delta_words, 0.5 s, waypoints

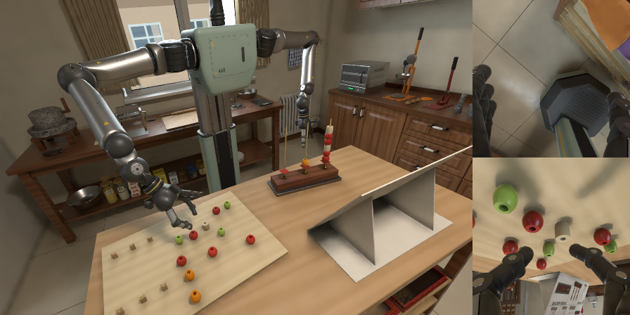R -199 513 515, 55 84 -5, 9 0 100, 41, tips 0 -30 145, 23 103 129, 0 29 147, -23 100 132. L 377 621 1216, 11 99 -13, -45 -7 -89, 126, tips 0 76 145, 23 -74 147, 0 -74 147, -23 -74 147. Base. Camera 1431, -5 50 87, 100 9 0

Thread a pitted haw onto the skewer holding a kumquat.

R left 23 up 2 near 21 tipaway 0 open 1t500500500i500500500m500500500r500504496 L right 0 B500500500
